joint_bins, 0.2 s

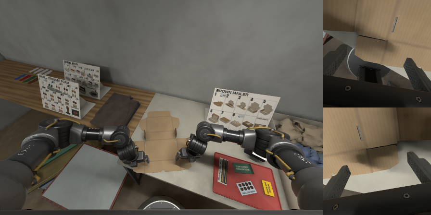R joints 50 28 -87 100 -71 -37 148, 391 -147 865, 4 11 -99, 8 -99 -10, 105. L joints 57 26 -102 105 -63 -37 166, 369 137 865, 6 -11 -99, 7 -99 11, 105. Torso joints 925. Base. Head 0 48. Camera 128 0 1620, 67 0 -74, 0 -100 0

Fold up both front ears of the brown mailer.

128 128 128 129 128 127 129 243 128 128 128 129 128 127 129 243 128 128 128 128 128 128
